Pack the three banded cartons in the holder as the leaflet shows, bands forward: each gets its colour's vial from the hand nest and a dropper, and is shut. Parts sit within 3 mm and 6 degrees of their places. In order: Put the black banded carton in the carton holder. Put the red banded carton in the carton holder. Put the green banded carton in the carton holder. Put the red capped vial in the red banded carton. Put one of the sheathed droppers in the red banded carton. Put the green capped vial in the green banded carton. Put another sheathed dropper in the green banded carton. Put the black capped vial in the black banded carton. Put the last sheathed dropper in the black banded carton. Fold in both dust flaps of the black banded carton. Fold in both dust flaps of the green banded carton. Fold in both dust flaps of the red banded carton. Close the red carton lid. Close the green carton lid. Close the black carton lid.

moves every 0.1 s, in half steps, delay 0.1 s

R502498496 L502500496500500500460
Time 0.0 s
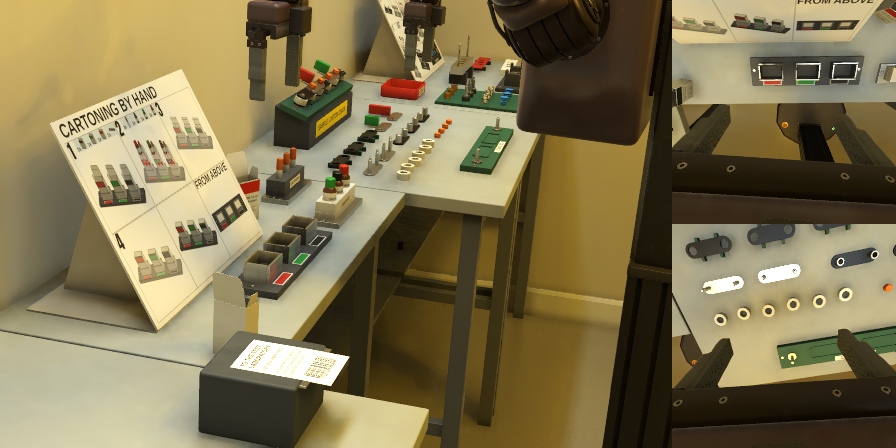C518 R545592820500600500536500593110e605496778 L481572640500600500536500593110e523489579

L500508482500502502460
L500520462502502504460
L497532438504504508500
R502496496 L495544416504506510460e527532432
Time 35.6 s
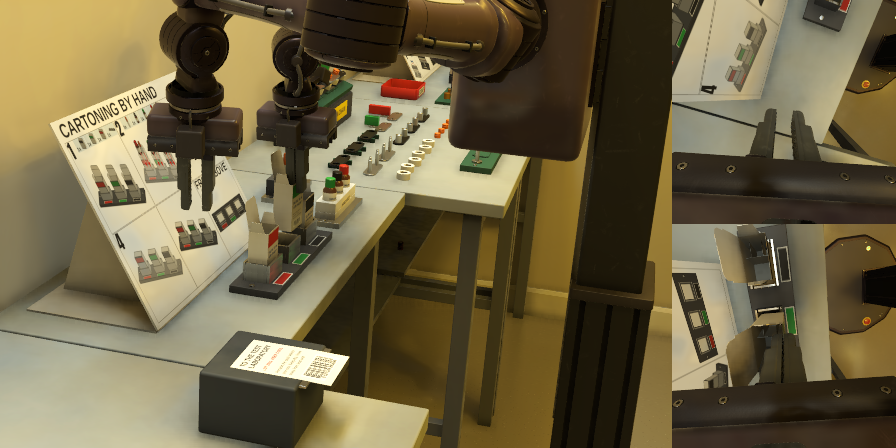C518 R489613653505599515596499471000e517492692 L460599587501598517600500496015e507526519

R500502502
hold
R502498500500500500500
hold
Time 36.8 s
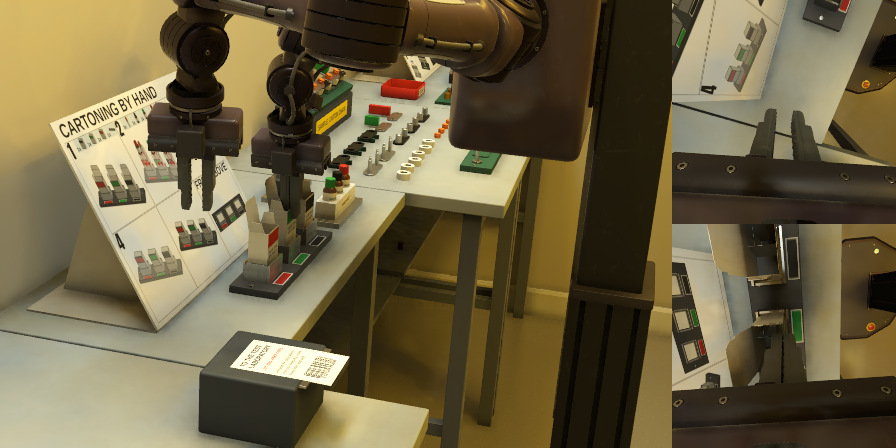C518 R488623653505599516596500474000e510503693 L460599587501598517600500496015e507527519

hold
hold
hold
hold
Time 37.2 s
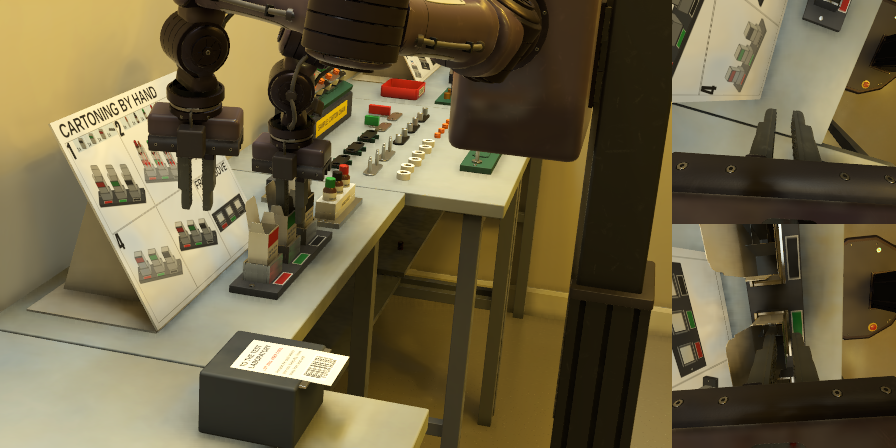C518 R488625654504599516596500474015e510505693 L460599587501598517600500496015e507527519

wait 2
R502472502
R504442504500504500513
R509426517498520500500
R513426535498538500500
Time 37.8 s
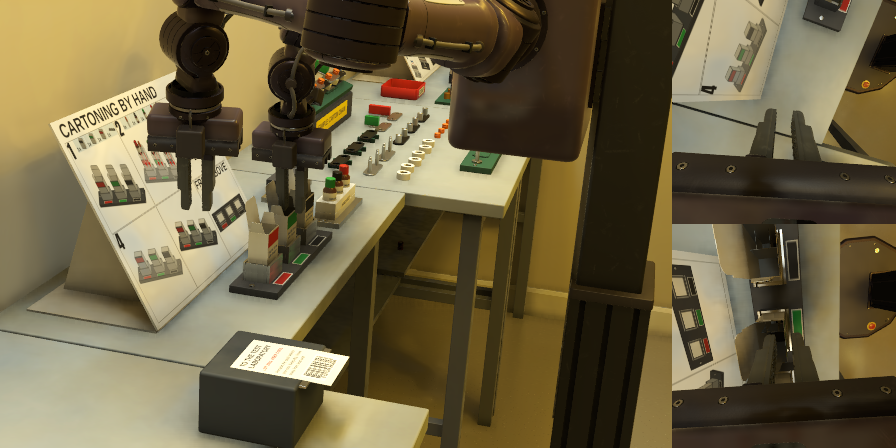C518 R488618654504599516596501473015e512501695 L460599587501598517600500496015e507527519

R517450556496560502500
R522480568496578502500
R524496572498584502500e523514586
R522500570498584502500e531514583
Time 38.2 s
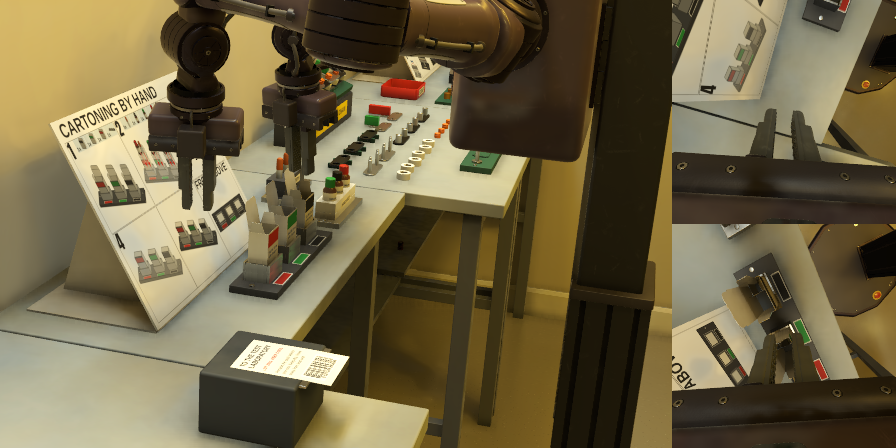C518 R492608665509599510575500434015e518497713 L460599587501598517600500496015e507527519

R522502570498584504500e537520584
R522502570500582504500e543522582
R522502572500582504500e550522577
R520506572500584504500e556524573
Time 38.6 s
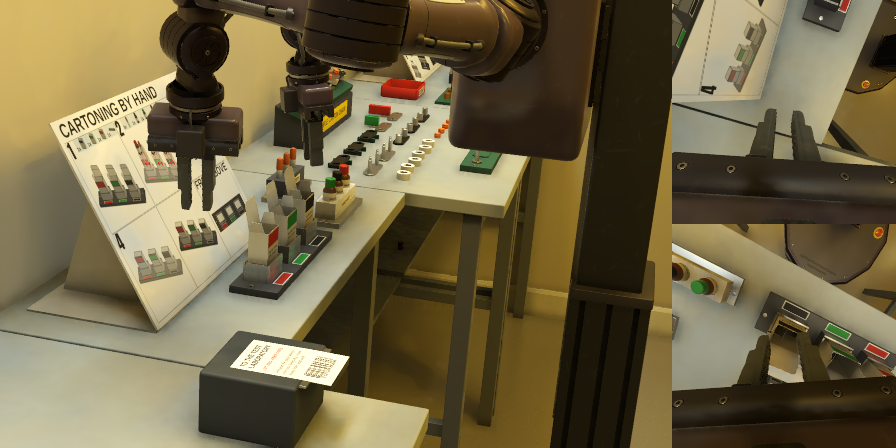C518 R496608680510599502520500402028e527501732 L460599587501598517600500496015e507527519

R520508572502584504500e556534569
R520508572502584504500e560548569
R520510572502584504500
R522514574504582502500
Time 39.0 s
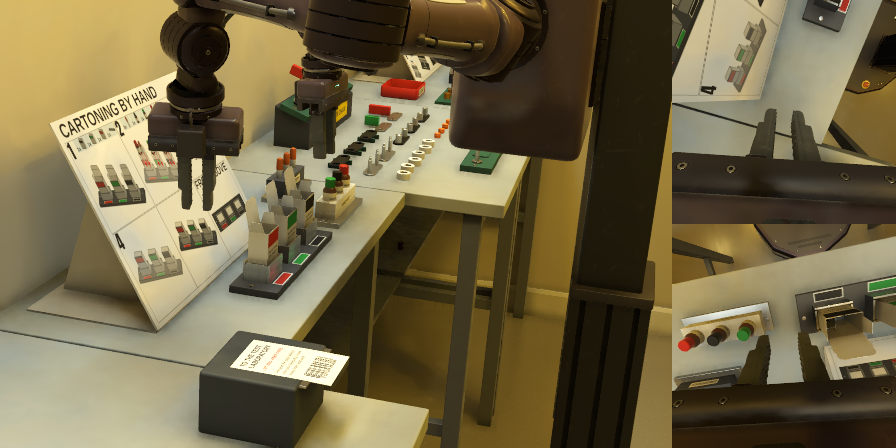C518 R500610696506600496456499410028e541509749 L460599587501598517600500496015e507527519

R520514574504582502500
R520514572504584502500
R520516574506584503500e558526525
R520518572506580501500e549526518
